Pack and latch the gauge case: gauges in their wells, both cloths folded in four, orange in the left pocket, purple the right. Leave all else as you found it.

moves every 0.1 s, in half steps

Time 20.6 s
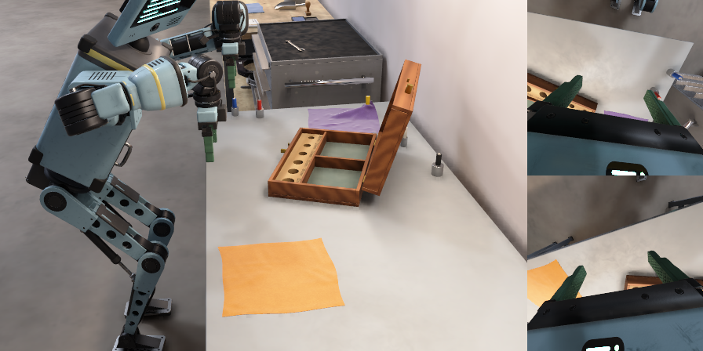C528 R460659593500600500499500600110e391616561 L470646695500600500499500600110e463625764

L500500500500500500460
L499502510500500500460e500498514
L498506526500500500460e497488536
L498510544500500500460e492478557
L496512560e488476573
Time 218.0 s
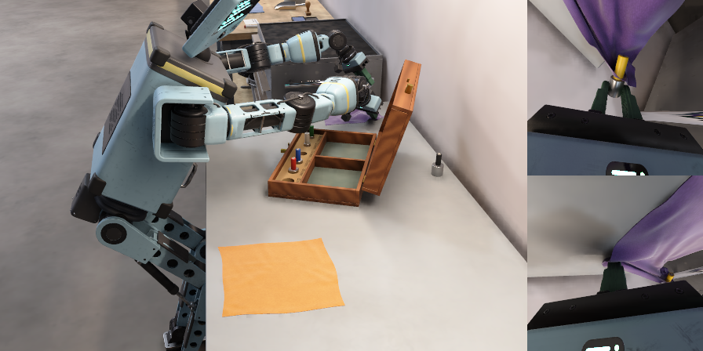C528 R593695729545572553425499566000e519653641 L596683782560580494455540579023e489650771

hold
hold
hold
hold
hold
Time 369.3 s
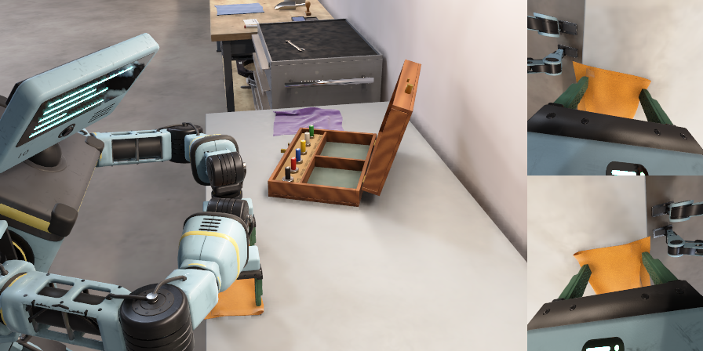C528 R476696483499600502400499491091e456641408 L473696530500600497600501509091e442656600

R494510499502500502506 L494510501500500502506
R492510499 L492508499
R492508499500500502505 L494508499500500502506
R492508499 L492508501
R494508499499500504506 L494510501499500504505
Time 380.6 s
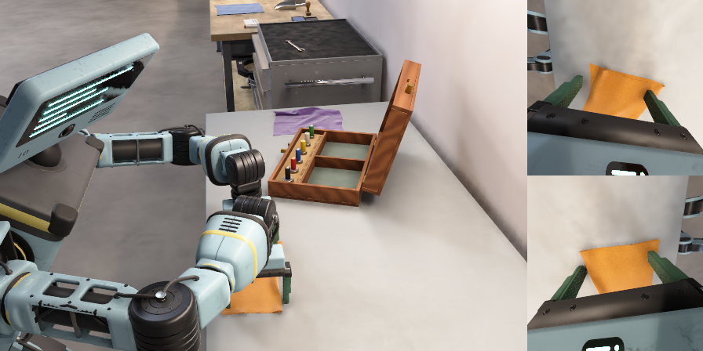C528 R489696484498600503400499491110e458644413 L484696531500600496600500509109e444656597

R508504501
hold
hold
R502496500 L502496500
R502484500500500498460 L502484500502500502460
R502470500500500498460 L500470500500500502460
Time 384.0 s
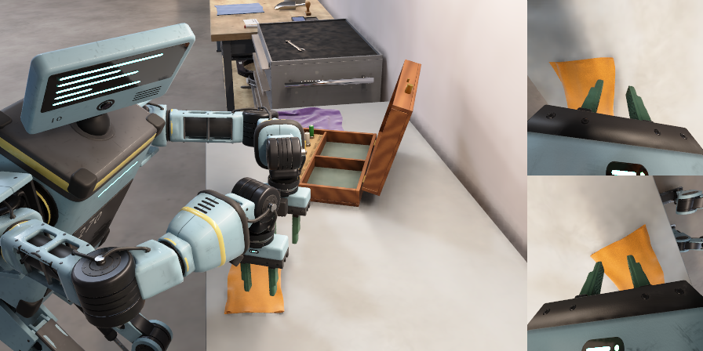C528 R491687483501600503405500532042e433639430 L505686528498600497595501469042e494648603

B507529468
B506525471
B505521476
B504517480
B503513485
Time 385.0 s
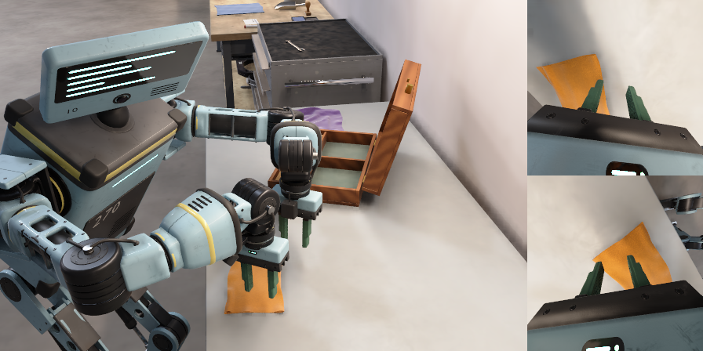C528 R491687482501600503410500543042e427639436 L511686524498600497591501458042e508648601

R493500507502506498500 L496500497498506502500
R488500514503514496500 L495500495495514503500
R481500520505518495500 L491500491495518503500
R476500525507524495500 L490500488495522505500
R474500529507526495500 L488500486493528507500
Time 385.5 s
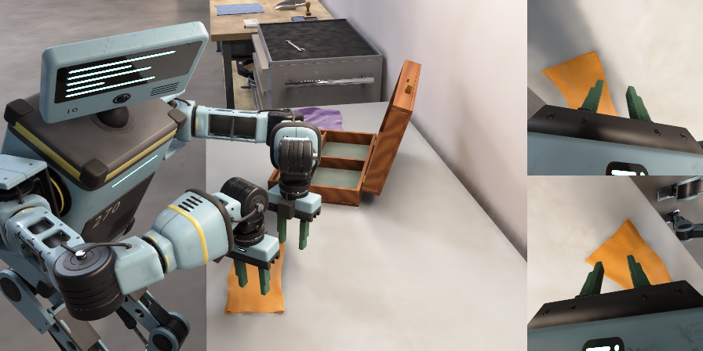C528 R488687485505600506415501553042e425640434 L509686523495600495585501448042e508649601

R473500531507528493500 L488500486491530507500
R471500530507530493500 L486500488491528507500
R469500532509530493500 L486500486493528507500
R471500530509528493500 L486500486493530507500
R474500529507528493500e489496492 L486500486491530507500
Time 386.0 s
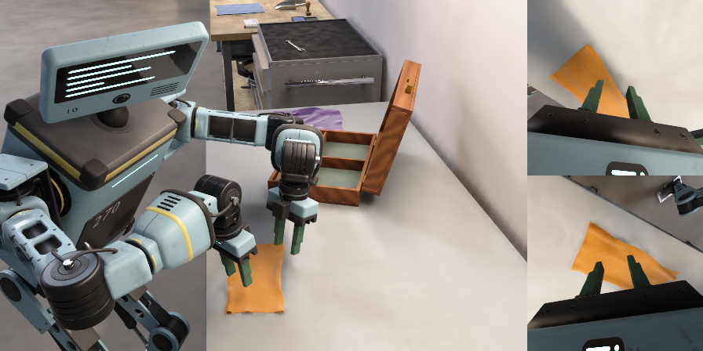C528 R480687493513599510432501574042e421641431 L506686519487599490568502427042e508651599

R475500531507530493500 L486502486491530507500
R479500531507530493500 L488502486493530507500
R486504524505530495500 L488502486495530505500
R496504518503530496500 L486504484497530504500
R504504515502530498500 L486506482500530502500
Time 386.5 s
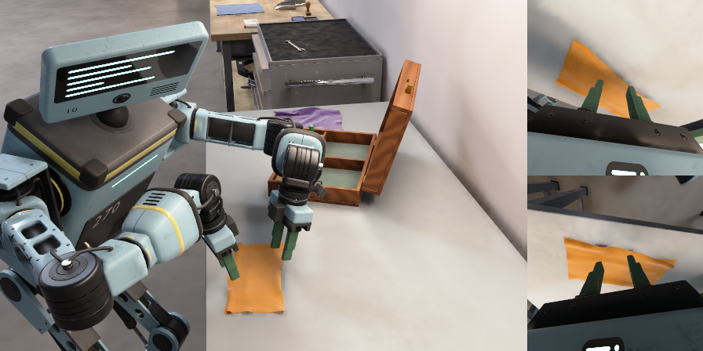C528 R475687501522597510456501590042e421641431 L502687515478597489544500410042e507653595

R506506515502530498500 L488506482500530502500
R506506515501532496500 L488506484499530504500
R506506515501532496500 L490506484499530504500e494494473
R506506515500530498500e522494519 L488506484498532502500
R506506515500530498500 L490506484498532502500
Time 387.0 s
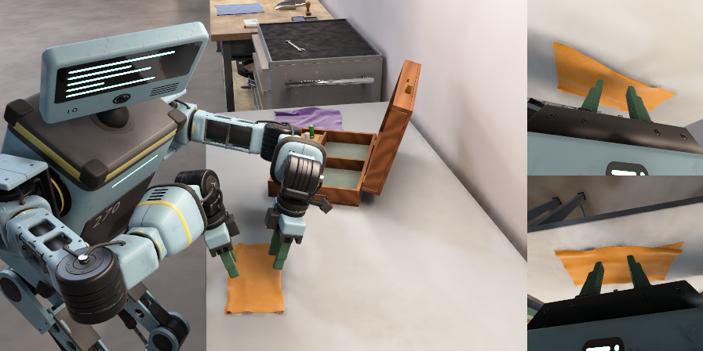C528 R476689505527596503487500599042e426641435 L499689510472596496513500401042e505652587

R507506511500526498500 L492506487500526502500
R505510509500522498500 L493510491500522502500
R503516506500514498500 L497516494500514502500
R501522504 L497524495
R502516502 L498516498
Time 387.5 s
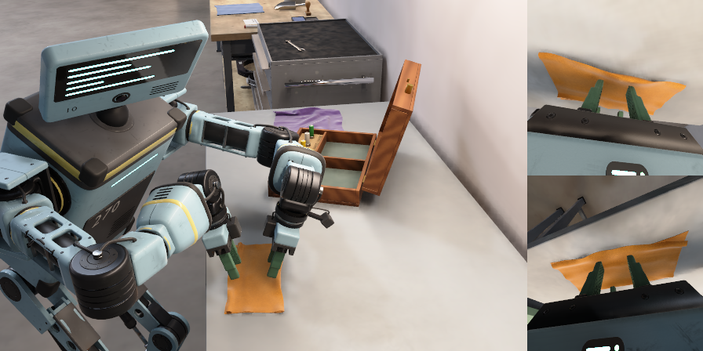C528 R477693508529596499504500600042e429643438 L497692508470595501496500400042e503654582

hold
hold
hold
R498506500 L500508500
R500516500 L500518500
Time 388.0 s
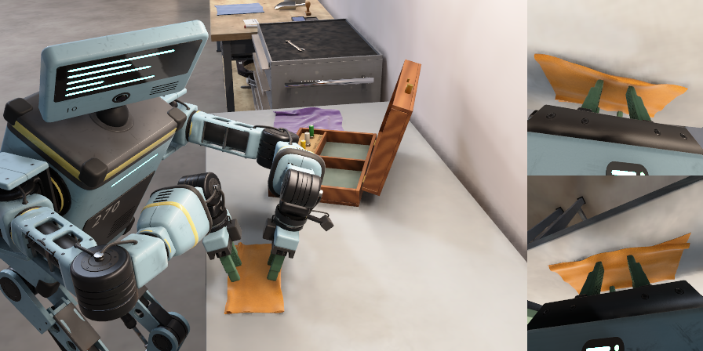C528 R477694508529596499503500600042e429643438 L497694507470595501497500400042e503654583

R500520500 L500520500
R500516500 L502514500
R500514500 L500514500
R500512500 L500512500
R500510500 L500510500
hold
R500508500500500502490 L500508500500500500491
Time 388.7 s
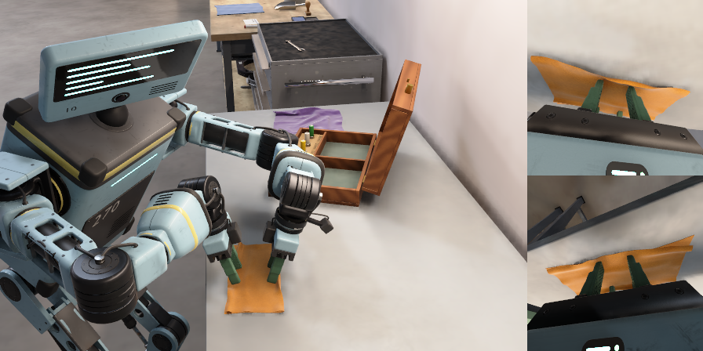C528 R477696508530595499503500600042e429645438 L497695507470596501497500400042e503655582

R500508500500500502490
hold
R500508498500500500503 L502508498500500500503
R500508498500500500496 L502508498500500500496
hold
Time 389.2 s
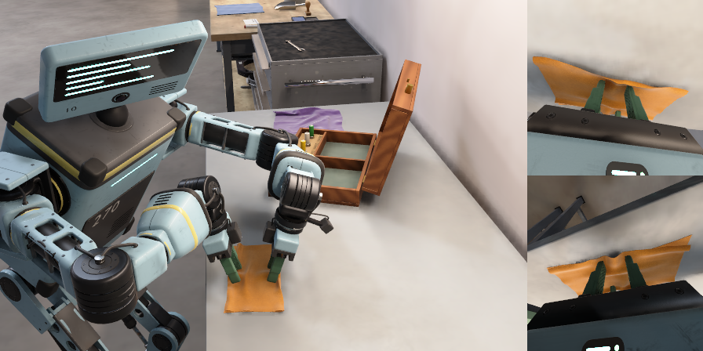C528 R477696508530595499503500600035e429645438 L497695507471596501497500400034e503655582

hold
L500508500
R500508498500500502493 L500508500500500500492
hold
hold
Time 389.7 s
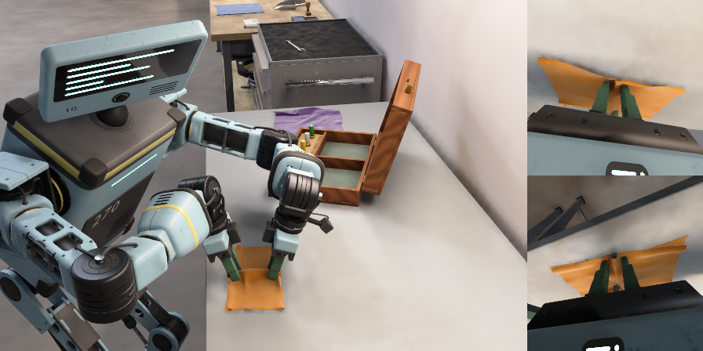C528 R477696508529596499503500600022e429645438 L497695507471596501497500400021e503655582

hold
R500508498500500500494 L500508500500498500495
hold
R500508500500500502500
hold
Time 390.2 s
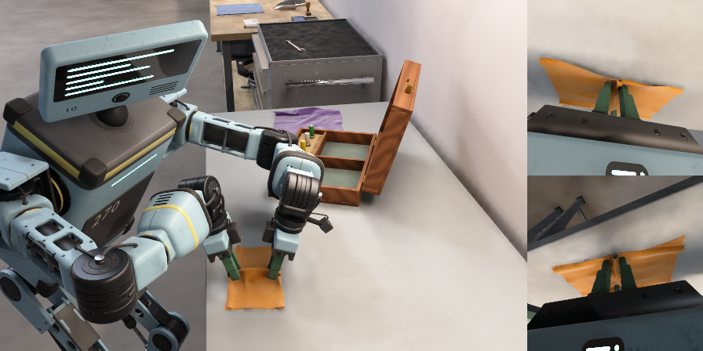C528 R477696508529596499503500600016e429645438 L497695507471596500497500400017e503656583

R500508498500500502494 L500510500500500500493
hold
L502508500
hold
R500508498500500500496 L500508500500500500497
L500508500500500500497
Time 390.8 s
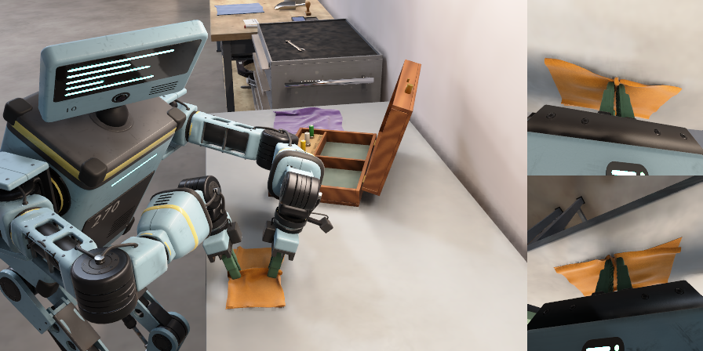C528 R477696508529596499503500600008e429645438 L497695508471596500497499400006e503656583

hold
R500510498
L500510498502500502495
R500508498
L500508498500500500500
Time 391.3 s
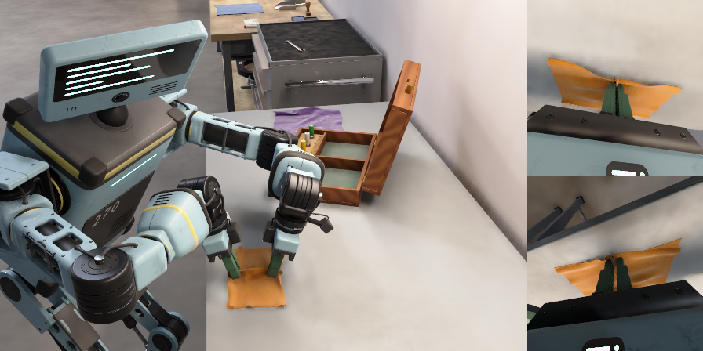C528 R477695508530595499503500600008e429645438 L497695508470595501497500400002e503656582

hold
hold
L502508500
hold
hold
R500510498
hold
hold
R500508498 L500510500
hold
hold
L502508500
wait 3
R500510498
hold
R500508498 L500510500
hold
hold
L502508500
hold
R500510498
hold
R500508498
L500510500
hold
hold
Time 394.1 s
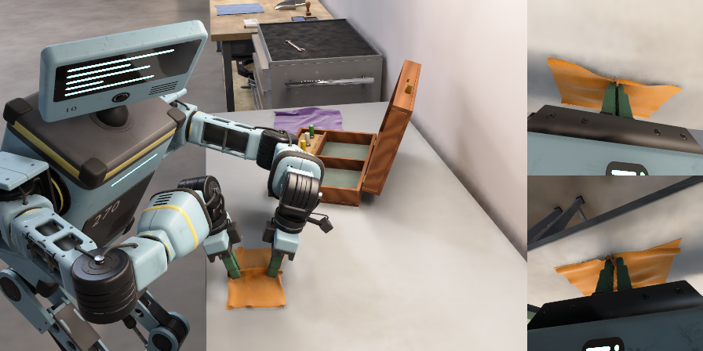C528 R477696508530595499503500600008e429645438 L497695508471596500497499400002e503656583

L502508500
R500510498
hold
R500508498
hold
hold
L500510500
hold
hold
R500510498 L502508500
hold
hold
R500508498
hold
L500510500
hold
L502508500
hold
R500510498
hold
hold
R500508498
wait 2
R500500498 L500502500
R500492498 L500494500
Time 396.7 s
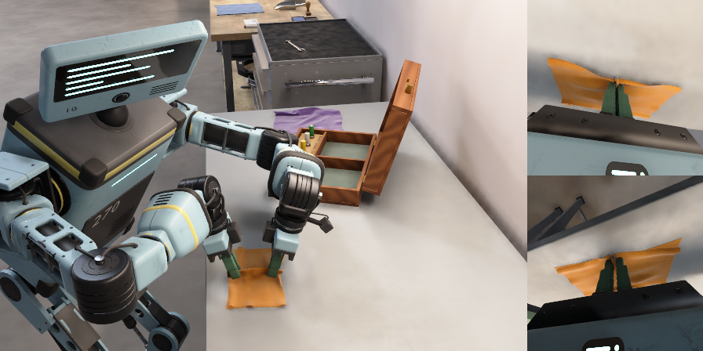C528 R477695508529596499503500600007e429645438 L497695508471596500497500400002e503656583

R500480498 L500480500
R500470500 L500470500
R498466500 L500464500
R500466500 L500464500e504472499
R500468500 L500468498e504466499
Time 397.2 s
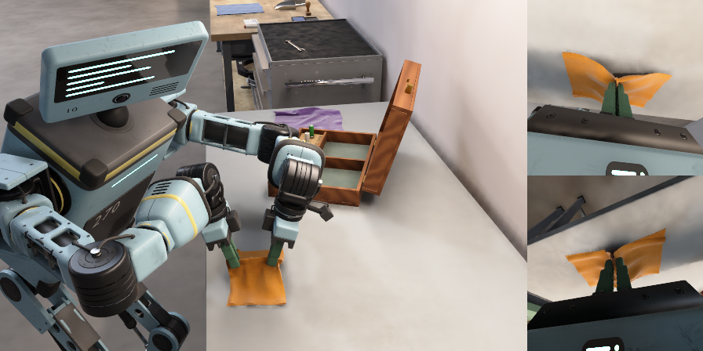C528 R477687508529596499503500600007e429641438 L497687508471596501497500400002e503651582

R500472500 L500472500e502470498
R500480500 L500478500e500480498
R500486500 L502486500
L500494500
R500498500
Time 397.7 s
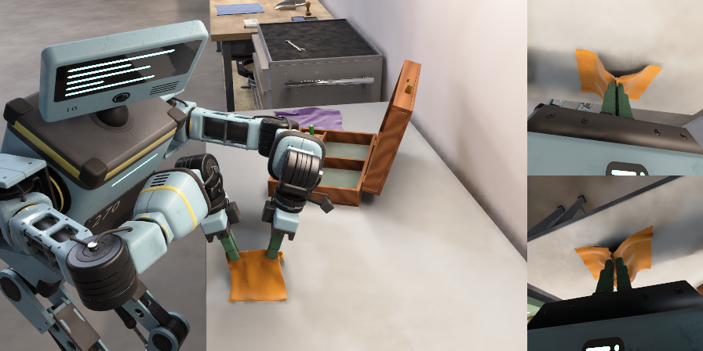C528 R477683508529596499503500600007e429638438 L497683507471596500497500400002e504647582

hold
hold
R500486502 L500486498
R500470502500498502500 L501470496e501470494
R500456502 L500456498e501460494
R498448500 L500450500e499464496
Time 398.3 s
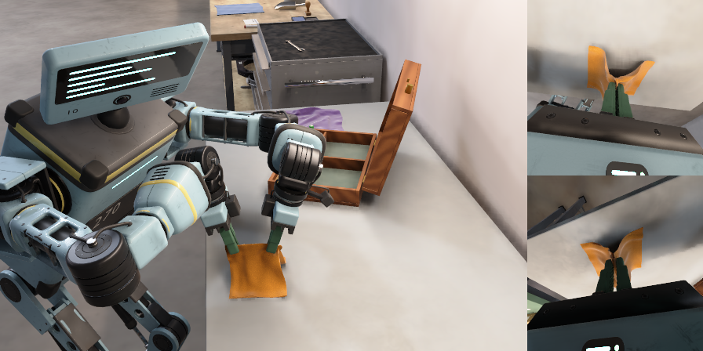C528 R477677508529596499502500600007e430636439 L497677507471596501497500400002e504642581

R500446500 L500446500e497458495
R500452500500498500500 L500452502500498500500e496456497
R500458498500496500500 L502458502500496500500e498464502
R505466497498494500500 L506466503498494500500e500476502
R509474495496490501500 L510474501496490501500e503490508
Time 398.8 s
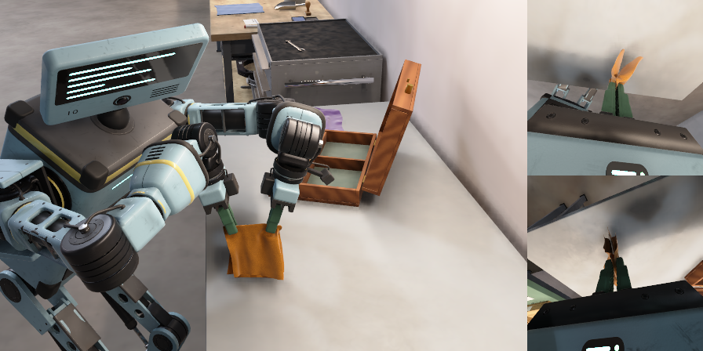C528 R477666508529596500500500600007e429629440 L497666507471596500499500400002e503633582

R515470494494486499500 L516470500492486499500e506486517
R519480491490482501500 L520480505492482499500e507494523
R526476488488480498500 L522474503488480498500e510492530
R528480488488478498500 L526480504486478500500e511496534
R530484488486476498500 L528484504486476498500
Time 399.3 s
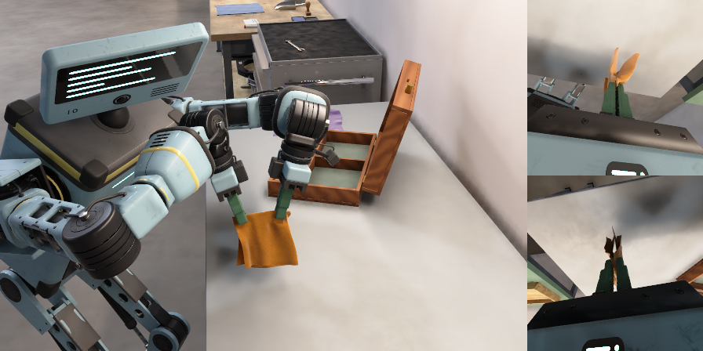C528 R483658505530595496482509598007e430625442 L503658508473595485517490402002e505630588

R530484486486476496500 L528484504486476498500
R530484486486476496500 L528484504486476496500
R530486488487476494500 L526486502486476496500
R530488490487478494500 L526488502486476496500
R528490488489480494500 L524490503489478494500
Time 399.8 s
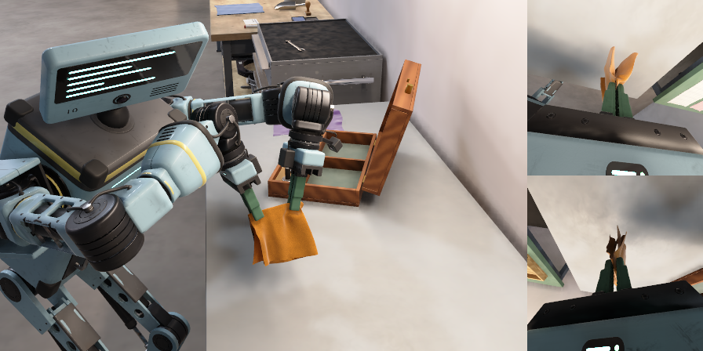C528 R492654502535593491462523590007e432623444 L510654509481593468538477410002e507630598

R528490490489480494500 L522490503489480494500
R526490489489480494500 L518490501489482494500
R526492489491480495500 L520490501491482495500
R528492490491482495500 L520492501491480495500
R528492490491482493500 L520492503491480493500
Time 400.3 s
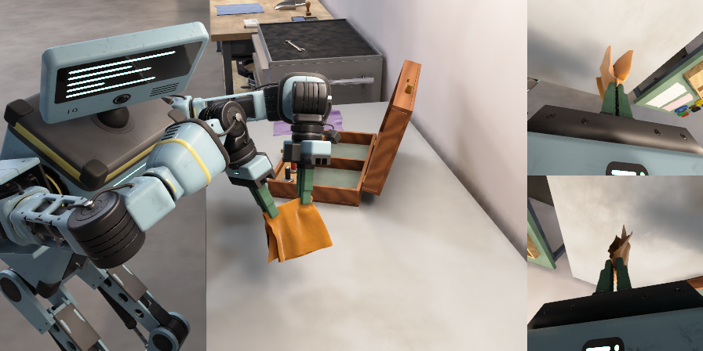C528 R499652499541590490448533579007e432622445 L515652510493590457552467421002e508631604

R525492491489480492500 L518492503491480493500
R525494491489480492500 L518492503491480493500
R527494492491482493500 L518494501491482493500
R527494492493482493500 L520494501491482493500
R527494492491480491495 L520496501491480493500
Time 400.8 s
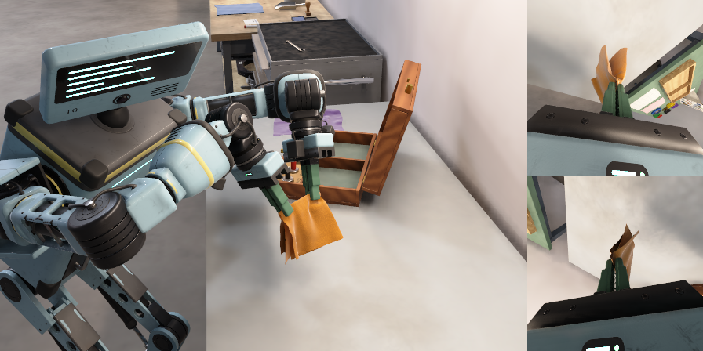C528 R506650497549586490437543564004e432623444 L520650510508586450562456435002e508631609

R527496492491482491500 L518496501491480491500
R525498491493484491500 L516498500491484491500
R521498493495486493500 L514498500493486493500
R517500496495488493500 L510500499495488495500
R512500498497492495500 L508500501499492496500
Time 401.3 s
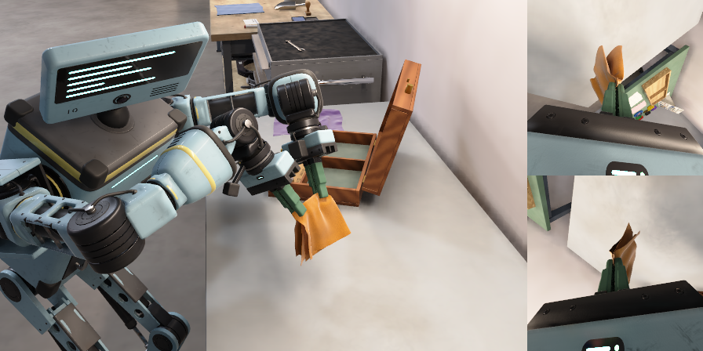C528 R513649495557582493432552552002e432624444 L524649510522581446568448448002e508631612

R506500499498496498500 L504500501
hold
hold
hold
hold
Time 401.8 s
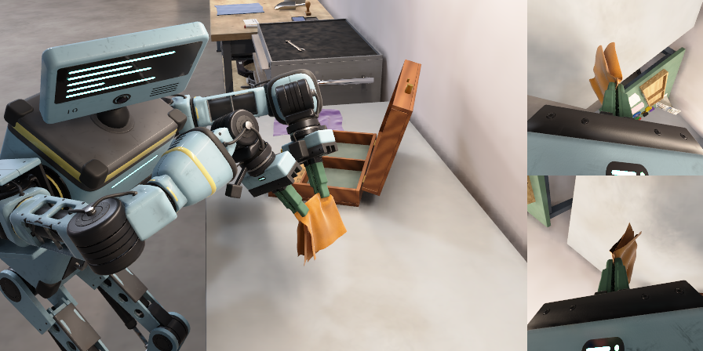C528 R514649495558581493432553550002e432624443 L525649511523581447568447449002e508631612

hold
hold
hold
hold
hold
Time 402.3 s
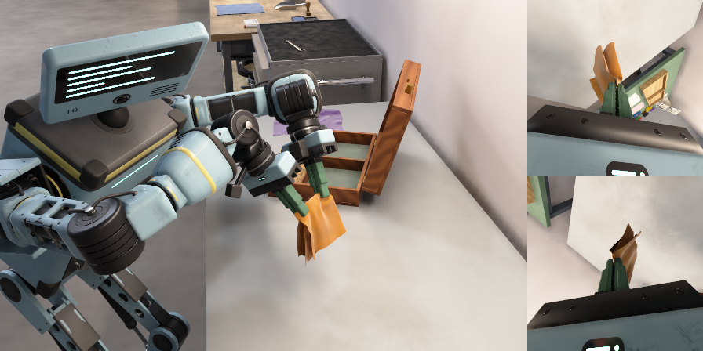C528 R514649495558581493432553550002e432624443 L525649511523581447568447449002e508631612

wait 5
B500502500
B500504502
B501508504
B501511505
L502500502498500500500 B501514507
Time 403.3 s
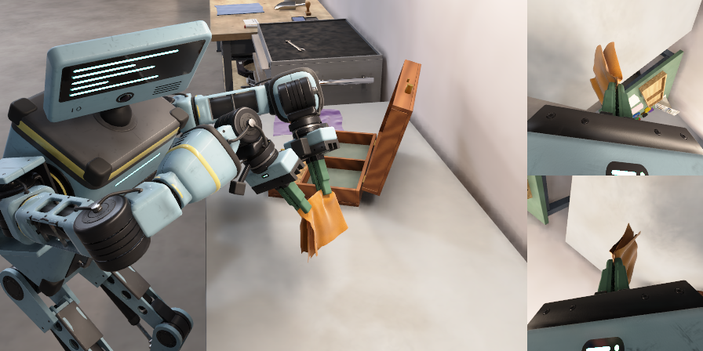C528 R516649499558581494431553550002e434624447 L527649514524581447568447449002e509631616

R500500500 B501517508
B501521510
B501523511
B501525512
B501528513
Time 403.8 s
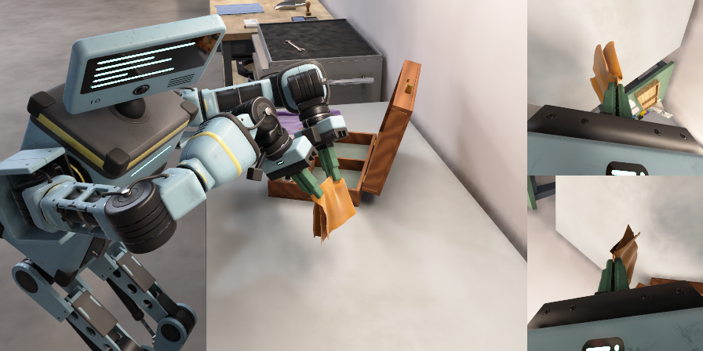C528 R523649514558581496429553547002e444625459 L534649530526581447570447452002e513631631

B501530514
B502532515
B502534517
B501535517
B501537518
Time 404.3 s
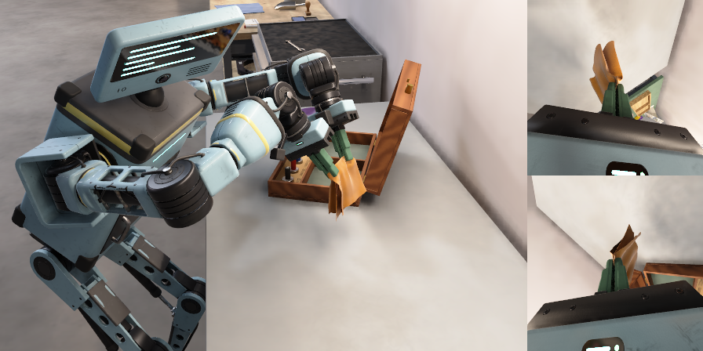C528 R535650538558581499427553543002e458625478 L544649555529581449573447457002e517631655

B502538518
B502539518
B502539519
B502539519
B501539519
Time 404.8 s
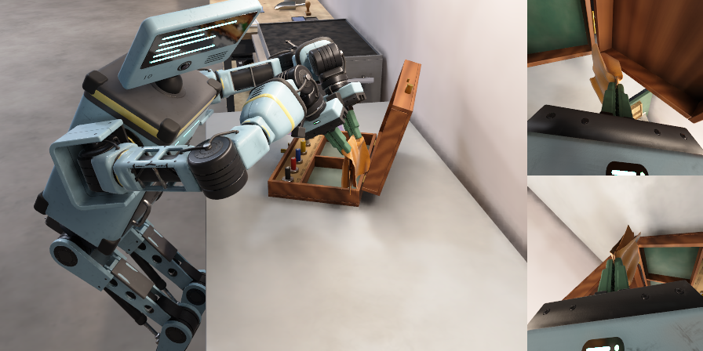C528 R546649568558581503424553537002e474624503 L554649586532581451576447462002e520631683

B501539518
B502539518
B502537518
B502536518
B501534517
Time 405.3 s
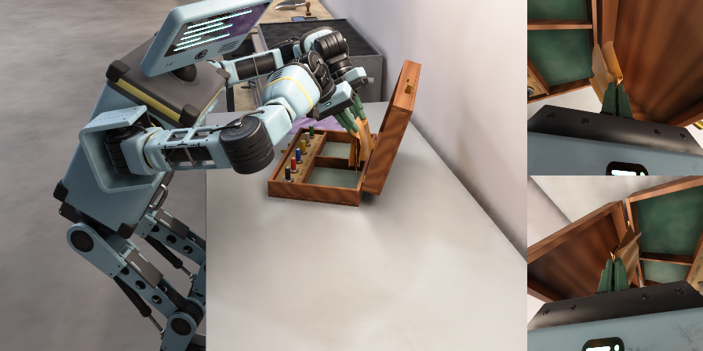C528 R554649598558581507421553532002e487624528 L561649616536581453578447467002e520631711

B501533515
B501531514
B502528514
B502526513
B501523511
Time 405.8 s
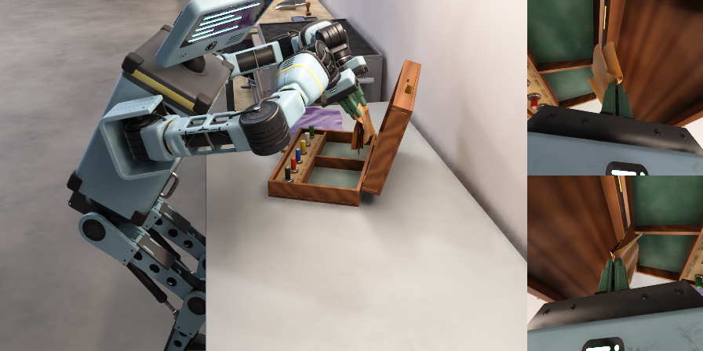C528 R560649622557581511420553527002e497624548 L566649640538581455580447472002e520631733

B501521510
B501518509
B501515507
B501512505
B500509504
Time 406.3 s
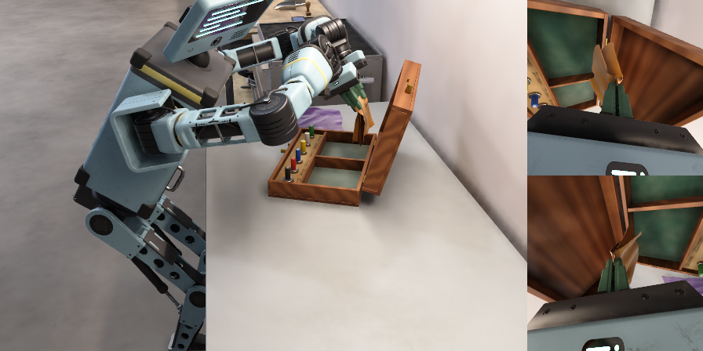C528 R562649635557581512419553525002e501624560 L568649654539581457581447474002e519631745

B500505503
hold
hold
hold
hold
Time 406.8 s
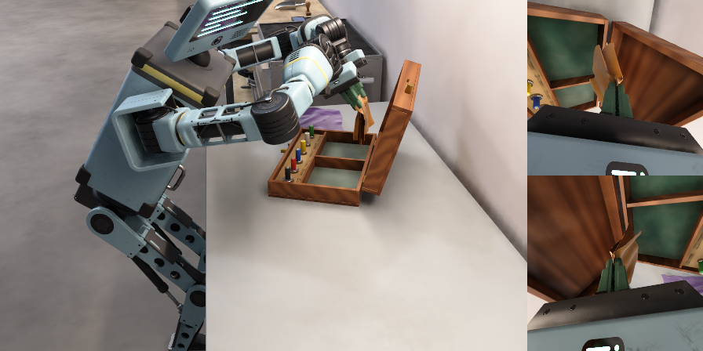C528 R562649637557581513419553525002e502624562 L568649656540581457581447474002e519631747

hold
hold
hold
hold
hold
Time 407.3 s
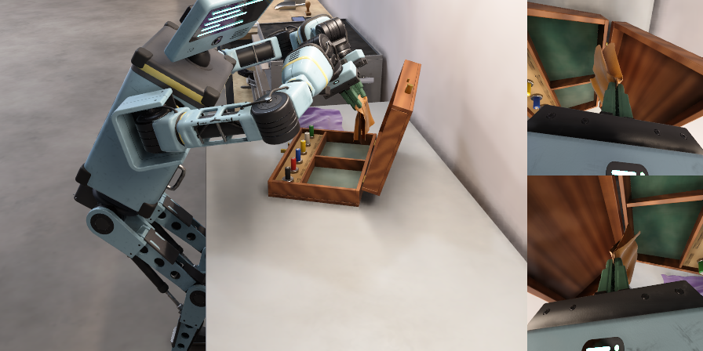C528 R562649637557581513419553525002e502625562 L568649656540581457581447474002e519631747

hold
hold
hold
hold
hold
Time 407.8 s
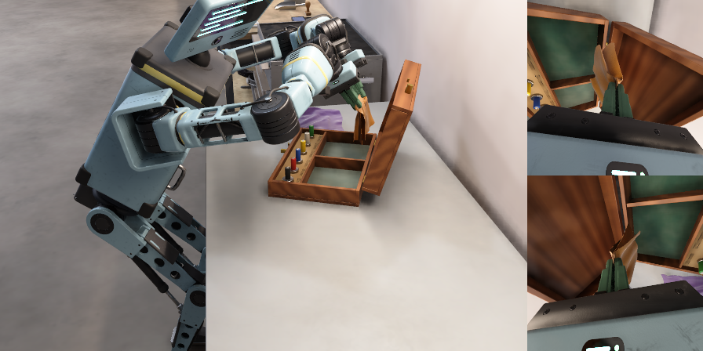C528 R562649637557581513419553525002e502624562 L568649656540581457581447474002e519631747

hold
hold
hold
hold
hold
